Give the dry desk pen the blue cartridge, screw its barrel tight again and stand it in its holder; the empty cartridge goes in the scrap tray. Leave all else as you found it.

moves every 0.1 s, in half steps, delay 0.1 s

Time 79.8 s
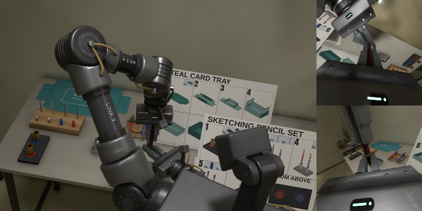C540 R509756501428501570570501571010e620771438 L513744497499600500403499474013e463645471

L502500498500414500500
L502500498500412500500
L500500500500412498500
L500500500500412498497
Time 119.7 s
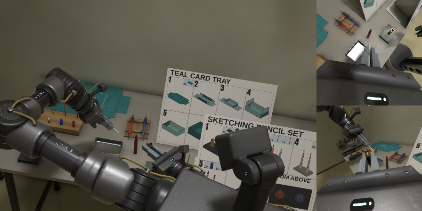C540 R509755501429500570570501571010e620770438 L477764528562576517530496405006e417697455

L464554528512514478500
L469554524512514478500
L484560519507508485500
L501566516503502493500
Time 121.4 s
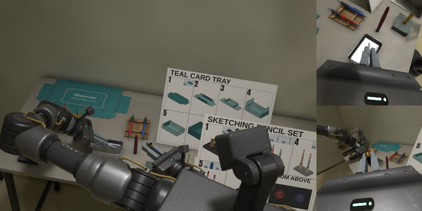C540 R509755501429500570570501571010e620770438 L474791535574565516521500402020e420713464

hold
hold
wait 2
R500498500 L500498500
R500490500e500492500 L500490500e500492500
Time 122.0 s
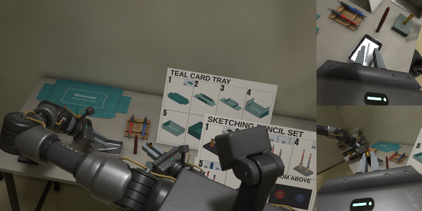C540 R509755501429500570570501571010e620770438 L474791535574565517522500402024e420713464

R500480500e500482500 L500480500e500482500
R500470498e500470500 L500470498e500470500
R500462498e500462500 L500462498e500462500
R502452498e502454502 L500452500e500454500
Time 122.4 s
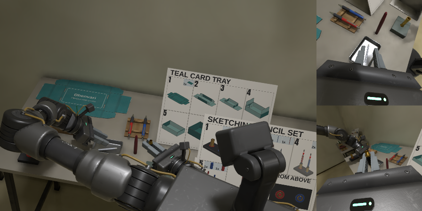C540 R509749501429500570570501571010e620765438 L474785535574565517522500402024e420708464

R502444500e501450504 L500444500e498450498
R500444500e499450504 L500444500e498450498
R500450498e500454502 L500450498e500454498
R500458498e500458498 L500458498e500458500
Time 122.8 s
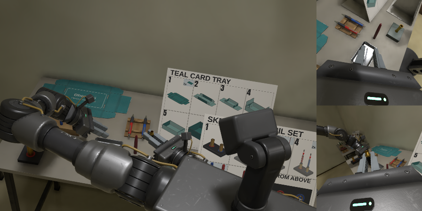C540 R509739501429500570570501571010e620756439 L474775535574565517522500402024e420698464

R500454500e500456500 L502454500e500456500
R500456500e500456500 L502454500e500456502
R500456500e500456500 L500458500e500456500
R502458500e500458498 L500460498e500458502
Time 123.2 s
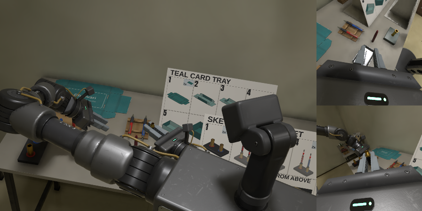C540 R509731501429500570570501571010e620747439 L474767535574565517522500402024e420690463

R500456500e500456500 L500456500e500456500
R500456500e500456500 L502454500e500456500
R500456498e500456500 L500454500e500456500
R502458498e500458498 L500458500e500458500
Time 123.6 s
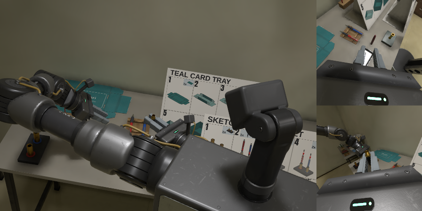C540 R509721501429500570570501571010e620739439 L474757535574565517522500402024e420681464

R502456498e500456500 L500456500e500456500
R500456500e500456500 L500456498e500456500
R500454500e500454500 L500454498e500454500
R500454500e500454500 L500454500e500454500
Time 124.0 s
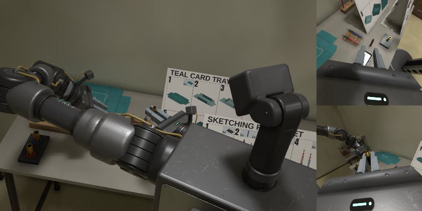C540 R509714501429500570570501571010e620730438 L474750535574565517522500402024e420672463

R500454500e500454500 L502454500e500454500
R500456500e500456500 L502456500e500456500
R500454498e500456500 L502454500e500456500
R500456498e500456500 L500456500e500456500
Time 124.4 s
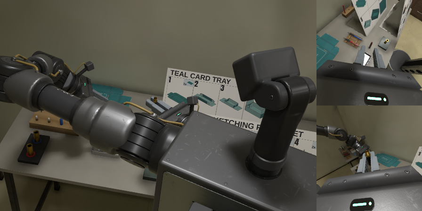C540 R509705501429500570570501571010e620721439 L474741535574565517522500402024e420664464

R500456498e500456500 L500456498e500456500
R502456500e500456500 L500456498e500456500
R502458500e500458498 L500458500e500458500
R502464500e501460496 L500464500e502460502
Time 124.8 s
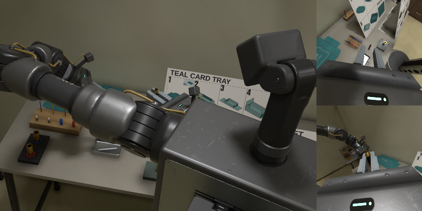C540 R509695501429500570570501571010e620712438 L474731535574565517522500402024e420655464

R500474500e499468496 L500474500e501468504
R500484500 L500484500
hold
hold
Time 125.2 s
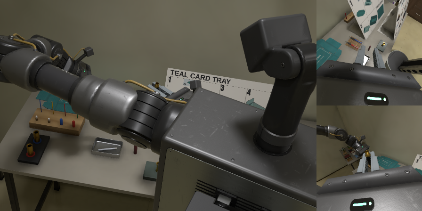C540 R509693501429500570570501571010e620708438 L474729535574565517522500402024e420651464

hold
R500498498
hold
hold
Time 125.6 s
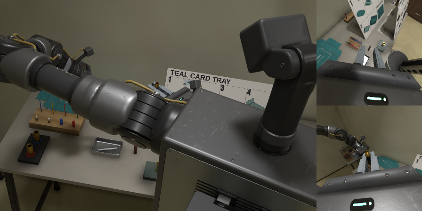C540 R509693501429500570570501571010e620708438 L474729535574565517522500402024e420651464

B506500500
B516500500
B529500500
B541500500
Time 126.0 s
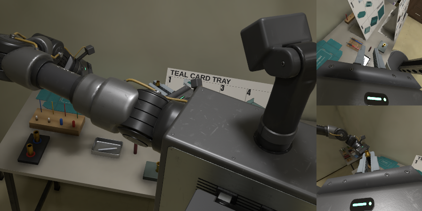C540 R511692506429500570570501571010e623708444 L476728540575564517522501402024e423651470

L507504507 B551500500
B558500501
B563500501
B566500500
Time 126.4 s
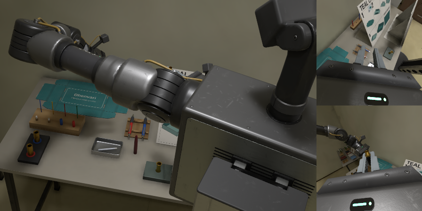C540 R523693531429500570570501571010e633708465 L489729565574565517522500402024e433651491

B565500500
B562500500
B557500500
B549500500
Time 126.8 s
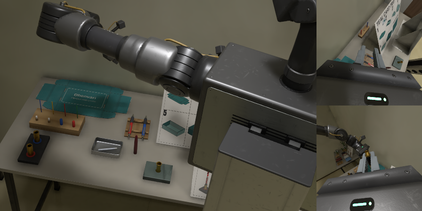C540 R535693555428500570570501571010e645708489 L500729589574565516522500402024e445651515

B538500500
B527500500
B514500500
hold
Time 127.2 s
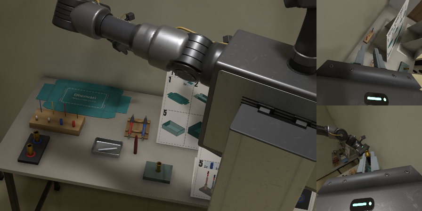C540 R539693564428500570570502572010e650708500 L505729598574565516522500402024e450651526

hold
hold
hold
hold
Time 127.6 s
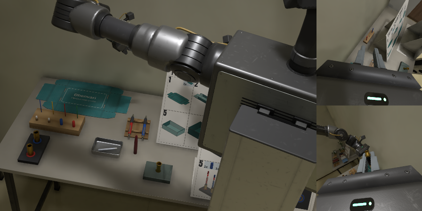C540 R539693563429500570570501571010e650708500 L504729597574565517522500402024e450651525

R507500497 L503512505499500506505
R512496488 L501522504497502514500
R518492479 L500536508498504522500
R525490476 L498546512496506530497
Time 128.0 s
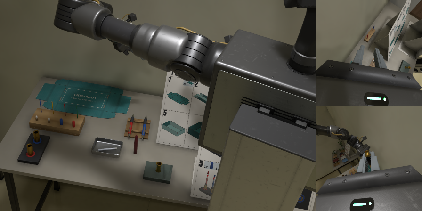C540 R541692560429500570570501571010e652709499 L504734598568572515520501402029e451654528

R527492477 L497554514495506534500
R527492475 L497554514493506533500
R527494475 L497554514493506533500
R526490472 L498554512495506536500
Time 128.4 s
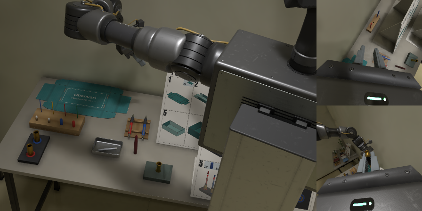C540 R547691555429500570570501571010e657710498 L503745601551586509516501401026e457663535

R526490472 L498554512495506536500
R525490474 L495554513495506536500
R527490475 L497554516495506534500
R527490475 L497554516495506534500
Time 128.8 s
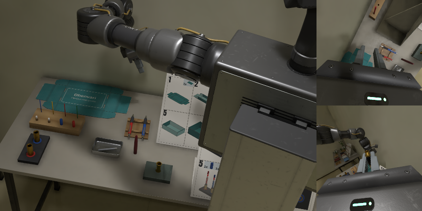C540 R551689551429500570570501571010e662711496 L503754603533594505512501401026e465671543

R527490475 L499552516495506534500
R527490475 L501550515495506534500
R527490475 L510552512497504526500
R527492475 L520556510497502516500
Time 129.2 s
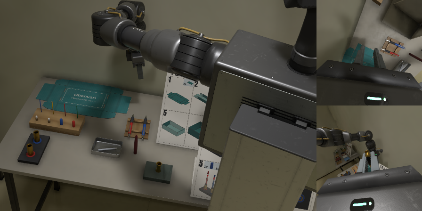C540 R556687546429500570570501571010e668712494 L503764606513599501508500400026e476677551

R525492474 L531560506
R523492474 L536560505
R519494477 L532550502
R516496483 L524536503
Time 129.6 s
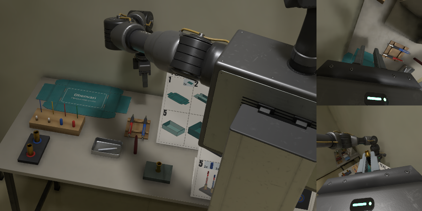C540 R561686541429500570570501571010e672714492 L510776607510600500507499400026e484684555

L514518501
R503498496
hold
hold
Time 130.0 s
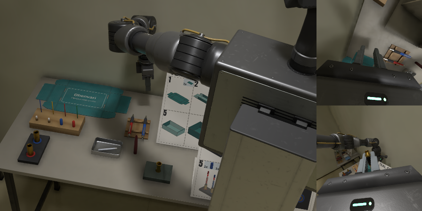C540 R562685540429500570570501571010e673714492 L511778607510600500507499400026e485685555

hold
L508500500502500500500
L518498500
L533498500502500500500
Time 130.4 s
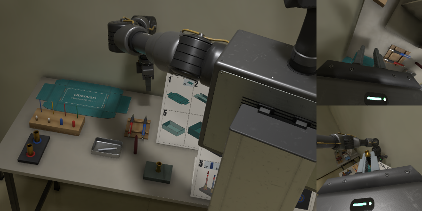C540 R562685540429500570570501571010e672714492 L512778607510600501508500400026e485685555

L541498500502500500500
L547500499502500500500
L547498497502500498500
L547498497502500498500
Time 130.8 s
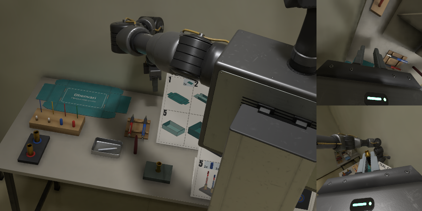C540 R562685540429500570570501571010e672714492 L522778607510599502508502400026e488687556

L548500495
L548502493
L548502493
L546502493
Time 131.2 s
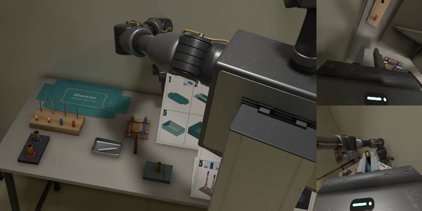C540 R562685540429500570570501571010e672714492 L530778606510599503508502400026e491689557

L546500495
L546500493
L544500492
L544500492
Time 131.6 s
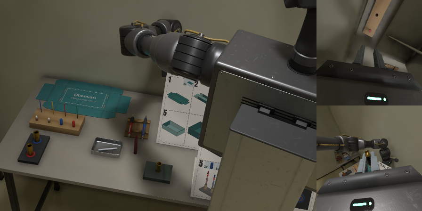C540 R562685540429500570570501571010e672714492 L540778604510599503508502400026e496690559

L546498495
L546498495
L548500493
L546500493
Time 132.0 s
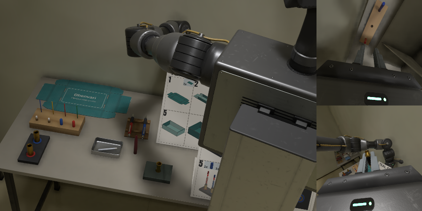C540 R562685540429500570570501571010e672714492 L549778603510599503508502400026e501692560

L546502493
L544502492
L545502490
L536500493
